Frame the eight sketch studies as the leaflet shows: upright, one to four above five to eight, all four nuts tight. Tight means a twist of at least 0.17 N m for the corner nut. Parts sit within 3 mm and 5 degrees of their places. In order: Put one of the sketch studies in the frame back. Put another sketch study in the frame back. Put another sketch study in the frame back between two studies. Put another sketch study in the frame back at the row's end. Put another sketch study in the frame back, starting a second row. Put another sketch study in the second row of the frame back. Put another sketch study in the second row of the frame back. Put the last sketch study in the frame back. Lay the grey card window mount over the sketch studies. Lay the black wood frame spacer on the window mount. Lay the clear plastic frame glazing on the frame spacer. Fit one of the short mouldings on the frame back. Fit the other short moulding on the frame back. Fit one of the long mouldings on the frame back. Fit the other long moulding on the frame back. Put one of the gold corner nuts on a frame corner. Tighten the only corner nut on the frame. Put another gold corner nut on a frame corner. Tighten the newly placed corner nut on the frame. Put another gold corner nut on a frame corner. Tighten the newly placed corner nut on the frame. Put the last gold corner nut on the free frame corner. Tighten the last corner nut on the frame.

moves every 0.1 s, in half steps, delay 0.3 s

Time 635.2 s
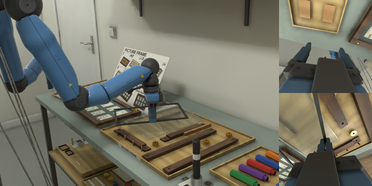C518 R505637572501600500510500400008e438594534 L375634689500600500564500423094e353600616

R448498496500528502500
R446498500500528502500
R441500516500526500500
R438500531500526500500
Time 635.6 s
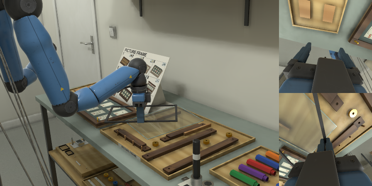C518 R493637572501600500488500401008e429597530 L375634689500600500564500423094e353600616

R439500539502526500500
R439500543502526502500
R439500545500528502500
R441500544500528500500
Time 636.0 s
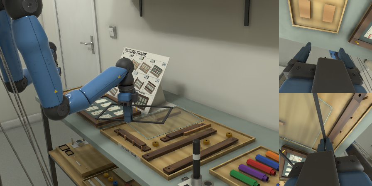C518 R480636576501600499468500405008e421599527 L375634689500600500564500423094e353600616

R439500541502526500500
R437500539502526502500
R435500541502526502500
R437498543500526502500
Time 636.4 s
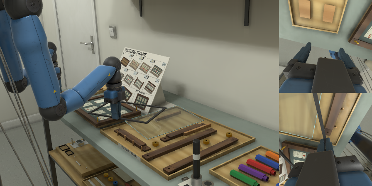C518 R467637586501600499448500414008e418599527 L375634689500600500564500423094e353600616

R443498548500524500500
R450500554500520500500
R454500560502514502500
R459498563502510502500
